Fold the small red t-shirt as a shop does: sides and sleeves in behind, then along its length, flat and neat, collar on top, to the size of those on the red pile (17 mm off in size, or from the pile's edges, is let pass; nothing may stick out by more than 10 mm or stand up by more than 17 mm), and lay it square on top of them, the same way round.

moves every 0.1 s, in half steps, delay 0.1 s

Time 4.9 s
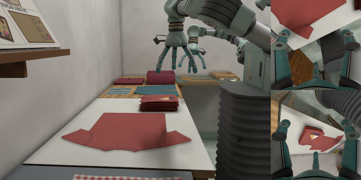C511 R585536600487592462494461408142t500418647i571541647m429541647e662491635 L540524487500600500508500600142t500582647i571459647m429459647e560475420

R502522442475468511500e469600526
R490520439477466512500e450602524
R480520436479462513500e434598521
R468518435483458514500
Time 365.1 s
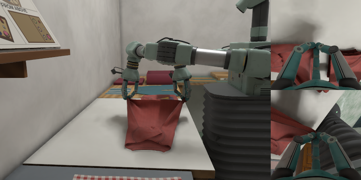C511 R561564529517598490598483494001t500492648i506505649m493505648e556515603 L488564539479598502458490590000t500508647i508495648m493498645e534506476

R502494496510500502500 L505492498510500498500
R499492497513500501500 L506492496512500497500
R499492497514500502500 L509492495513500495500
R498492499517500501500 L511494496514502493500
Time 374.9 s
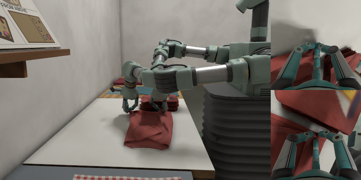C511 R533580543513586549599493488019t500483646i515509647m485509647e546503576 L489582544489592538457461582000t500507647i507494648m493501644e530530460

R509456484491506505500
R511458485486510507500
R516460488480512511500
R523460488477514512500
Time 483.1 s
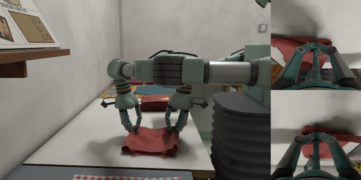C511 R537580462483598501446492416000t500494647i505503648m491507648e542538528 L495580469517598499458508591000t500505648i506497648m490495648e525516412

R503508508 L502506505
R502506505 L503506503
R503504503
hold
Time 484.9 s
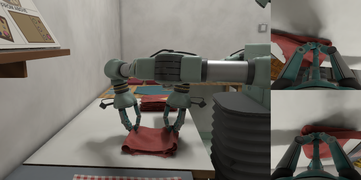C511 R536580464483598497440487421000t500494647i505503648m491507648e544541532 L495580470524597494452517586000t500505648i506497648m491494649e526516420

R498498499512508499500 L502498496510492491500
R501500498513504499500 L504500495511494494500
R501502498516504498500 L504502495515496496500
R502504496516502498500 L504504495514496498500
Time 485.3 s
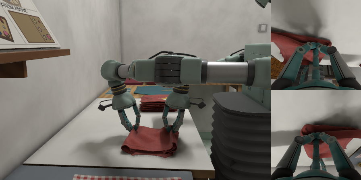C511 R535580464483599504435492424000t500494647i505503648m491507648e542538529 L495580470529596500449515585000t500505648i506497648m491494649e526518418

R501506498513502499500 L502504495516498498500
R501506498512502499500 L502504496513498499500
R503506499511502500500 L503506497513498499500
R503506499511500500500 L503506499512498499500
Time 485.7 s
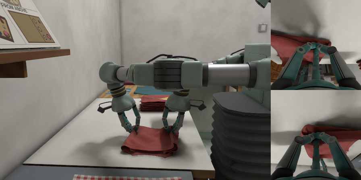C511 R535581464484598511434498424000t500494647i505503648m491507648e541535525 L495581470530595508448509585000t500505648i506497648m491494649e525520413

R503506499509500500500 L503506497510498498500
L503502497507500499500
hold
L503498499502500501500
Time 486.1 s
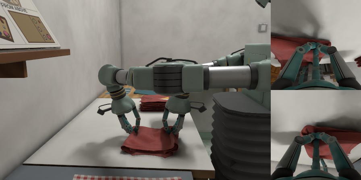C511 R535582464484598516434501425000t500494647i505503648m491507648e541534524 L495582470531594513447506585000t500505648i506497648m491494649e524521410

hold
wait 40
L503498499499500502500i469518474
R504496500499498502500t500519488i477487481m526484480 L503496499499502502500t500480486i474514479m527516479
R506496501497496501500t500500496i495498492m508494491 L502496501497502503500t500499495i494503492m509505491
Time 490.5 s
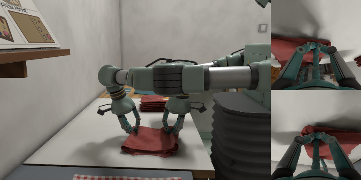C511 R535582464485598516434502425000t500494647i505503648m491507648e540534523 L495582470530594513447505585000t500505648i506497648m491494649e524522410

R508496501496494500500t500485499i513508499m491504498 L500496500497504503500t500515498i514492499m492495497
R510496502496492500500t500485500i517510500m486506499 L499496502496504505500t500516500i517489500m487492499
R511496500496492500500t500480501i519512502m484508501 L497496501496506505500t500517500i519488500m485491500
R511494500496490500500t500490501i510506501m491505501 L497494501496506505500t500511500i510494500m491495501
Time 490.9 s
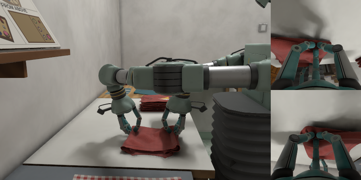C511 R536582464484598514436500423016t500483646i513507645m486508646e541535525 L494582470529595511449506586016t500516646i514493646m486492645e524521411

R512494499494490499500t500495500i503502500m497502500 L497494501496506505500t500505500i503498500
R511496500494490499500 L498494499498504505500
R511496500494492499500 L500496500498504505500
R509496500496492500500 L500496500498504505500m501500500
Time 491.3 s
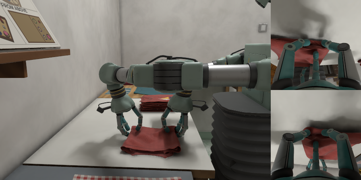C511 R537581464483598510440498420037t500474647i523513646m477513647e541536526 L493582470527596508451506587037t500526646i523487647m477487646e525520413

R507494499 L500496500
R507492499497494501500 L500490500
R507486499498494499500 L499486497499502502500
R509480500499492502500 L497478497
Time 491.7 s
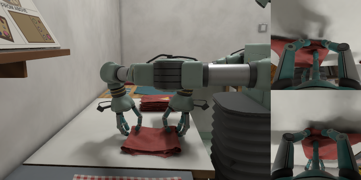C511 R538581464483598507444496418037t500474647i523513646m477513646e542536528 L493581470525597507453506588036t500526646i523487647m478487646e525519413

R509472500499492502500 L497474497502504501500
R511468500499490502500 L495468496502504501500
R512466499499490502500 L496466494502504501500
R513464499499490502500 L496462494502504501500
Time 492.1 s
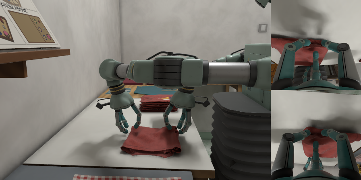C511 R539577464482598506447495415037t500474647i523513646m477513646e541533528 L492578470525597507454505589036t500526646i523487647m478487646e525516414

R513462499499488502500 L496462494502504501500
R513460499499488502500 L495460496502506501500
R513462499499488502500 L495462496503506499500
R512464499499490502500 L495464496
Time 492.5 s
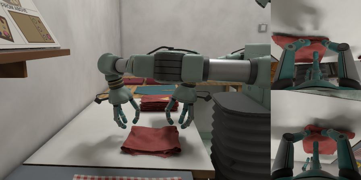C511 R541572464481598504453495412037t500474647i523513646m477513646e541529528 L490572469525597507456504590036t500526646i523487647m478487646e525513414

R512466499499490502500 L495468496502504501500
R510472498499492502500 L498472495
R509476500499492502500 L500476496502502501500
hold
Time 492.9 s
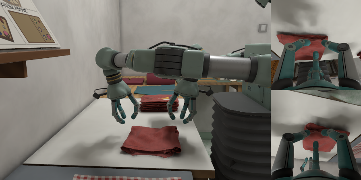C511 R542567464480598503457494410037t500474647i523513646m477513646e540526528 L489568469525597508458504591036t500526646i523487647m478487646e526510415

R504488500
R503494499 L503494499
hold
hold
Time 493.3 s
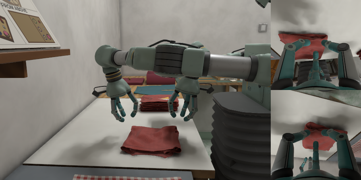C511 R543566464479598502459493409037t500474647i523513646m477513646e540525528 L489566469525597508458503591036t500526646i523487647m478487646e526509415

hold
hold
hold
R501498498
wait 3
R504498495500496500500t500496500i503502500m497502500 L502498496499496502500t500504500i503498500m496498500
R506498492501492498500 L499498493499492502500
R508498488500486496500t500497500 L496498489497486503500t500503500
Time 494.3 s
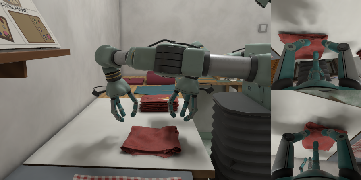C511 R542566463479598502459493409038t500473647i523513646m477513646e540525528 L489566469525597508458503591037t500527646i523487647m477487646e526509415

R509498484500482496500 L493498486496482505500
R508498482501480494500 L491498485496480505500
R508498482502478495500 L490498483495476506500
R507500479502476495500 L490500483495474506500
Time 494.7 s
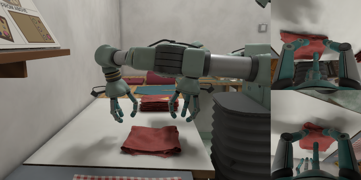C511 R544566461482598500468494405044t500470647i526515646m474515647e540526526 L487566467522597508450504586044t500530647i526485647m474485646e525509412

R508500477502474495500 L491500481495472506500
R507502475502470495500 L491502481495470506500
R508502473503468493500 L492502479493468506500
R506504472503468493500e497510483 L493504477492466508500
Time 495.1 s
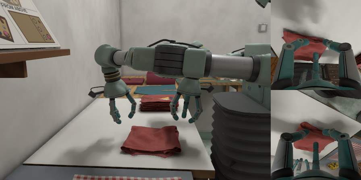C511 R544566458484599500479496402044t500470647i526515646m474515647e539526524 L485567464518598508439504579044t500530647i526485647m474485646e525509409

R506504472503468493500 L493506477492466508500e496516481
R506506472501466492500 L494506475492464508500e497514477
R505508469501466492500 L494508475492464508500e496518479
R503510469501464492500 L494510475492464508500e499514478
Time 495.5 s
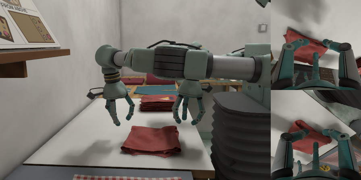C511 R545567453489599499499499400044t500470647i526515646m474515647e539527519 L483568461512599507424505565044t500530647i526485647m474485646e524511404

R503510469503464493500 L496510474492464508500
R503512469503464493500 L496512474492464508500
R502514470503466493500 L498512475492464508500
R500514470501466492500 L498514475493466510500
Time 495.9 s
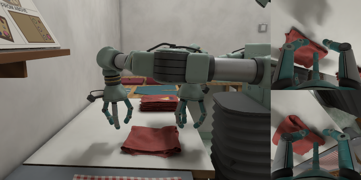C511 R546569448494600499518500402044t500470647i526515646m474515647e538527515 L482570456507600505413504549044t500530647i526485647m474485646e524512399

R500514471501468492500 L499514478494466508500
R499516473501470492500 L499516478494468508500
R501516474502472495500 L501516478493470506500
R500520476502478496500 L501520478493476506500
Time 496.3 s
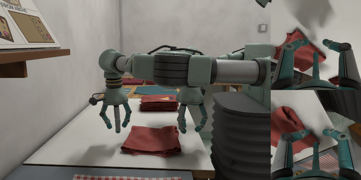C511 R545572444498600499534500406044t500470647i526515646m474515647e538527512 L481573453502600503405501532044t500530647i526485647m474485646e524514396

R499526478501484498500 L503524479496482505500
R498534479 L502532481
R498542479 L503542484499494502500
R499544482 L503546484
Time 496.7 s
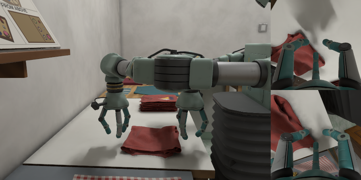C511 R545576440500600500542500409044t500470647i526515646m474515647e538530508 L481577450500600500403500523044t500530647i526485647m474485646e524517393

R499542487 L504544486
R500528491 L504530491
hold
R501504498
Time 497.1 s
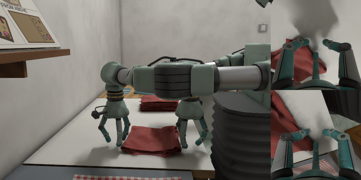C511 R545582438500600500542500409044t500470647i526515646m474515647e539533507 L481583448500600500403500522044t500530647i526485647m474485646e524520391

hold
L504498502
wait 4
R503496503 L501496503
hold
hold
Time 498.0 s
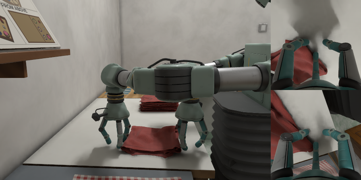C511 R544583438500600500542500409044t500470647i526515646m474515647e539534507 L481584447500600500403500523044t500530647i526485647m474485646e524521391

hold
R502498501
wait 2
R500500500 L505496502500498500500
R499500502500502500500 L506496501498496499500
R497500501500504500500 L508496501498494499500
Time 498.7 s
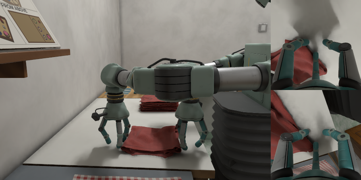C511 R544583438500600500542500409044t500470647i526515646m474515647e539534507 L481584448500600500402500522044t500530647i526485647m474485646e524521391

R495498502500506500500 L507496499500494500500
R493498501500508500500 L509496500500494500500
R491498500500508500500 L509496500500492500500
R491498500500510500500 L509496500500490500500
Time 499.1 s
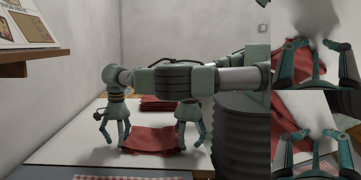C511 R543583438500600500539500408044t500470647i526515646m474515647e539534507 L482584448500600500402500519044t500530647i526485647m474485646e524520391

R488496501500510500500 L509496500500490500500
R488496501500512500500 L510496498500490500500
R488496501500512500500 L510496498500490500500
R488498501500512500500 L510496498500488500500
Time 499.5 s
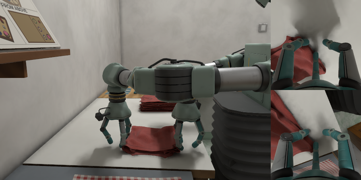C511 R541583438500600500534500406044t500470647i526515646m474515647e539534507 L483584447500600500401500514044t500530647i526485647m474485646e524521390

R488498501500512500500 L510498498500488500500
R488498501500512500500 L512498499500488500500
R488496501500512500500 L512498499500490500500
R490496502500510500500 L512496499500490500500
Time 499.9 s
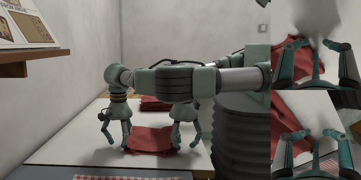C511 R539583438500600500528500404044t500470647i526515646m474515647e539534507 L484584447500600500400500508044t500530647i526485647m474485646e524521389

R490496502500510500500 L509496500500492500500
R491498500500510500500 L509496500500492500500
R493498501 L509496500500492500500
R493498501499508502500
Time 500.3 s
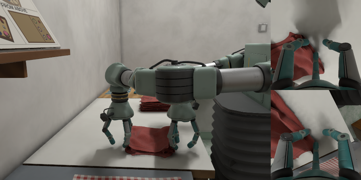C511 R537583438501600500522500403044t500470647i526515646m474515647e539534507 L486584447500600500400500503044t500530647i526485647m474485646e524521388

L507496499500494500500
L504498500
R500498500500502500500
hold
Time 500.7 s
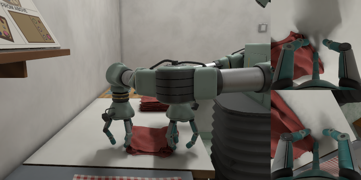C511 R536583438500600500520500402044t500470647i526515646m474515646e539534507 L486584446500600500400500500044t500530647i526485647m474485646e524521387

hold
hold
R508496501 L495496502
R514496502 L488496503499498502500
R523494502 L479496504
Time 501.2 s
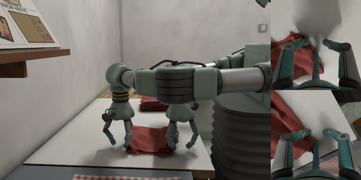C511 R537583438500600500520500402044t500470647i526515646m474515646e539534507 L486584447500600500400500500044t500530647i526485647m474485646e524521388

R528496501 L475496502
R531496499 L474494504
R531496499 L477494503
R531494499500502500500 L479492502500504500500
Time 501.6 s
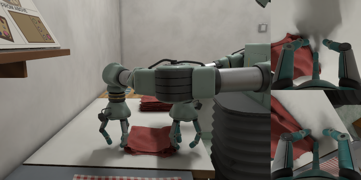C511 R540583438500600500520500402044t500470647i526515646m474515646e539535507 L482583447500600500400500499044t500530647i526485647m474485646e524521390

R529492500500504500500 L483490499500506500500
R527488499500506500500 L486484496500508500500
R527484499500506500500 L490480493499508502500
R524478500500506500500 L490474489499506502500
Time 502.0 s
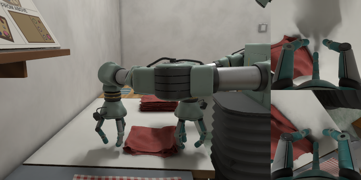C511 R544582438500600500518500402044t500470647i526515646m474515646e539535506 L479582447500600500400500502044t500530647i526485647m474485646e524519392

R523472502500506500500 L491468485499508502500
R521466503500508500500 L490464483500508500500
R519460502500508500500 L492460479500508500500
R517456501 L494456480500506500500
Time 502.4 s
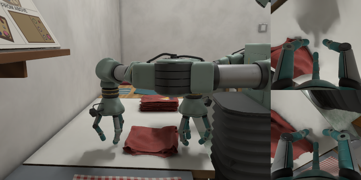C511 R548578438500600500514500401044t500470647i526515646m474515646e539533505 L477578444500600500400500506044t500530647i526485647m474485646e524516391

R514456502500506500500 L495456476500506500500
R512458503500506500500 L497456477500506500500
R510458502 L499458478
R505462502500504500500 L500462480500504500500
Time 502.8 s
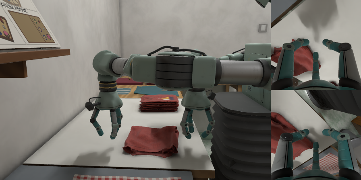C511 R549573438500600500511500401044t500470647i526515646m474515646e538530505 L476572441500600500400500509044t500530647i526485647m474485646e524513390

R505466502 L500466485500504500500
R504476502 L502476490
R503486503500502500500 L502486495
hold
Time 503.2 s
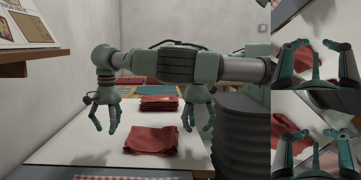C511 R550567438500600500510500400044t500470647i526515646m474515646e538526504 L475567438500600500401500511044t500530647i526485647m474485646e525509387

R501496503
hold
hold
R500498500499504502500t500505500i496498500m504498500 L505498502498506499500t500495500i495503500m504502500
R497498497501506503500 L508498501499512497500
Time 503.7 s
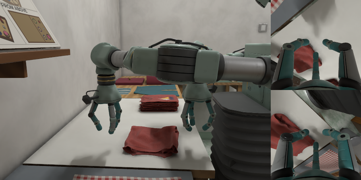C511 R550567438500600500509500400044t500470647i526515646m474515646e538526504 L475567438500600500401500511044t500530647i526485647m474485646e525509387

R494498495500510504500t500505500i496498500m504498500 L512498503499518497500t500495500m504502500
R492498494500512504500t500503499i496498499m504498499 L514498502502522496500t500499500i498501499m501501500
R490500493498516504500t500509497i489493496m511493496 L518498504502524496500t500495498i493504497m506504498
R489500495498518505500t500502499i497498499m503498499 L518500504502528495500t500499500i499500500m501501500
